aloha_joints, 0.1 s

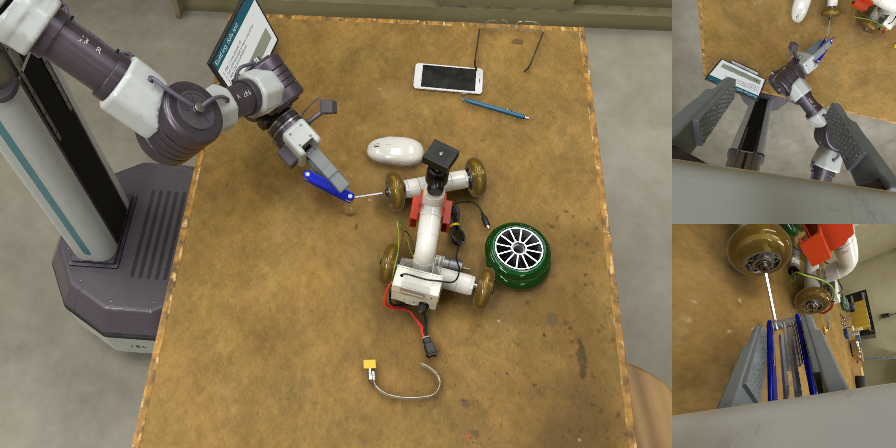R joints 47 16 -91 73 -67 -104 -73, 561 -217 850, 72 -60 -36, 12 -41 91, 36. L joints 146 -15 -140 76 -30 66 -166, 510 -71 1290, 0 0 -100, 0 -100 0, 104. Torso joints 835. Camera 629 -891 1896, -6 50 -86, 100 8 -2
[2.543, -0.260, -2.438, 1.326, -0.520, 1.147, -2.904, 1.00, 0.824, 0.275, -1.585, 1.279, -1.162, -1.812, -1.270, 0.35, 0.835]

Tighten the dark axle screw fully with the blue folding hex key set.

[2.544, -0.260, -2.438, 1.326, -0.520, 1.147, -2.904, 1.00, 0.831, 0.268, -1.594, 1.267, -1.160, -1.802, -1.268, 0.00, 0.835]
